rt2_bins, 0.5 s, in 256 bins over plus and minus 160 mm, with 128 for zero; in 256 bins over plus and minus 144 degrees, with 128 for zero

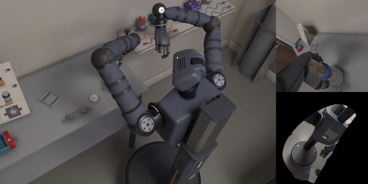R 371 -131 1062, 0 0 -100, -94 34 0, 44, tips 15 18 125, 23 76 125, 6 76 125, -10 40 66, -21 39 60. L 508 105 961, 1 0 -100, -44 -90 0, 64, tips 15 -7 124, 21 -87 125, 4 -86 125, -13 -87 121, -27 -89 109. Base. Camera -382 665 2063, 47 -41 -78, -58 -81 8

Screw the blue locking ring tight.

0 128 128 128 128 128 128 139 128 128 128 128 128 128 128 128 128 128 128 128 128 128 128 128 129 128 128 128 140 84 128 128 128 128 128 128 128 128 128 128 128 128 128 128 128 128 128 128
